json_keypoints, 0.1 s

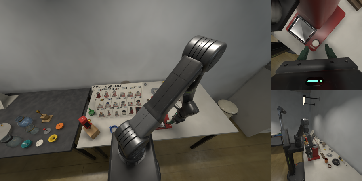R 254 -330 83, 18 20 -96, 71 -70 -2, 57. Base. Camera -90 -9 816, 69 -6 -72, -8 -100 0
{"arm": {"points": [232.9, -354.1, 198.8, 226.7, -302.4, 83.9, 281.7, -357.0, 82.6]}, "base": [0.0, 0.0, 0.000]}

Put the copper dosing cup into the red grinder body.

{"arm": {"points": [233.2, -367.6, 205.5, 232.1, -310.1, 92.8, 280.7, -373.9, 88.4]}, "base": [-0.1, -0.1, 0.000]}
